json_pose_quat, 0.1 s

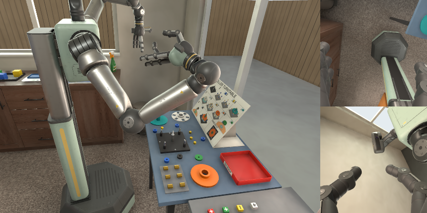R 346 -373 578, -40 86 32, -71 -8 -70, 38, tips 0 -28 145, 23 103 129, 0 27 146, -23 103 129. L 421 268 415, 0 0 -100, 0 -100 0, 126, tips 0 76 145, 23 -74 147, 0 -74 147, -23 -74 147. Base. Camera 91 -1064 696, 31 82 -48, 94 -34 4
{"right": {"position": [0.346, -0.373, 0.578], "rotation": [0.674, -0.576, 0.089, 0.453], "gripper": 0.038, "thumb": [0.000, -0.028, 0.145], "index": [0.023, 0.103, 0.129], "middle": [0.000, 0.027, 0.146], "ring": [-0.023, 0.103, 0.129]}, "left": {"position": [0.421, 0.268, 0.415], "rotation": [0.000, 1.000, 0.001, -0.001], "gripper": 0.126, "thumb": [0.000, 0.076, 0.145], "index": [0.023, -0.074, 0.147], "middle": [0.000, -0.074, 0.147], "ring": [-0.023, -0.074, 0.147]}, "base": [0.000, 0.000, 0.000]}

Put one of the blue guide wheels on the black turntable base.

{"right": {"position": [0.370, -0.353, 0.533], "rotation": [0.663, -0.574, 0.159, 0.454], "thumb": [0.000, -0.029, 0.145]}, "left": {"rotation": [0.000, 1.000, 0.000, -0.001]}}
